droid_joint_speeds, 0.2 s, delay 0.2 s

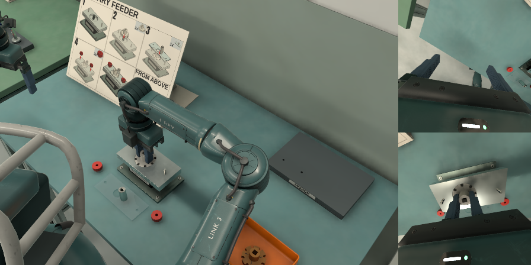R joints 109 12 -94 86 -71 92 -86, 443 6 78, 0 0 -100, -36 -93 0, 22. L joints -31 133 36 77 126 -95 13, 472 396 179, 0 0 -100, 0 -100 0, 110. Torso joints 255. Base. Camera -117 -350 874, 63 23 -74, 35 -94 0

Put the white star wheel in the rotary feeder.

[0.00, 0.00, 0.00, 0.00, 0.00, 0.00, 0.00, 0.65, 0.00, 0.00, 0.00, 0.00, 0.00, 0.00, 0.00, 0.00, 0.000, 0.000, 0.000, 0.00]
